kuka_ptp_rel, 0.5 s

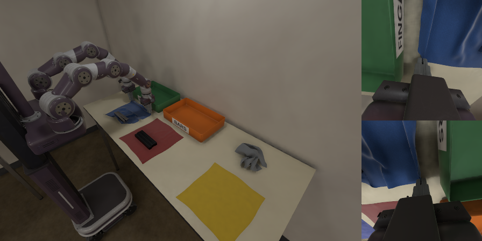R joints -10 56 30 50 1 44 -80, 560 -96 36, 0 1 -100, 100 0 0, 2. L joints -4 66 -1 78 1 36 -86, 554 154 39, 0 -1 -100, -100 0 0, 2. Torso joints 800. Base. Camera 32 -1020 760, 53 58 -62, 73 -69 -3

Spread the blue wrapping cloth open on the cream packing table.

R: PTP_REL {A1 0.08, A2 4.23, A3 -1.90, A4 -3.27, A5 -0.01, A6 0.92, A7 -0.08}
R: GRIP(0.0)
L: PTP_REL {A1 0.16, A2 4.27, A3 -0.87, A4 -5.27, A5 -0.01, A6 1.86, A7 -0.15}
L: GRIP(0.0)
